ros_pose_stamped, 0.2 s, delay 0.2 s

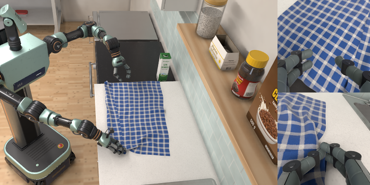R 836 27 931, 77 38 -52, 58 -75 32, 0, tips 0 -5 146, 12 1 147, -12 7 148. L 527 428 1018, 55 -10 -83, -31 -95 -9, 40, tips 0 29 145, 12 -28 147, -12 -28 147. Camera 1348 -702 2194, -38 62 -68, 80 59 9
right_pose: {position: {x: 0.8360, y: 0.0273, z: 0.9308}, orientation: {x: -0.795, y: -0.356, z: -0.490, w: 0.019}}
right_gripper: {position: 0.0000}
right_thumb: {thumb_x: 0.0000, thumb_y: -0.0051, thumb_z: 0.1463}
right_index: {index_x: 0.0115, index_y: 0.0015, index_z: 0.1468}
right_middle: {middle_x: -0.0115, middle_y: 0.0072, middle_z: 0.1482}
left_pose: {position: {x: 0.5267, y: 0.4278, z: 1.0181}, orientation: {x: 0.942, y: -0.161, z: 0.295, w: 0.005}}
left_gripper: {position: 0.0399}
left_thumb: {thumb_x: 0.0000, thumb_y: 0.0290, thumb_z: 0.1454}
left_index: {index_x: 0.0115, index_y: -0.0279, index_z: 0.1467}
left_middle: {middle_x: -0.0115, middle_y: -0.0280, middle_z: 0.1467}

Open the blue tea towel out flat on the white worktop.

right_pose: {position: {x: 0.8329, y: 0.0231, z: 0.9474}, orientation: {x: -0.795, y: -0.355, z: -0.491, w: 0.019}}
right_thumb: {thumb_x: 0.0000, thumb_y: 0.0205, thumb_z: 0.1309}
right_index: {index_x: 0.0115, index_y: -0.0175, index_z: 0.1362}
right_middle: {middle_x: -0.0115, middle_y: -0.0168, middle_z: 0.1353}
left_pose: {position: {x: 0.5268, y: 0.4275, z: 1.0181}, orientation: {x: 0.942, y: -0.161, z: 0.295, w: 0.005}}
left_gripper: {position: 0.0402}
left_thumb: {thumb_x: 0.0000, thumb_y: 0.0291, thumb_z: 0.1454}
left_index: {index_x: 0.0115, index_y: -0.0281, index_z: 0.1468}
left_middle: {middle_x: -0.0115, middle_y: -0.0283, middle_z: 0.1468}
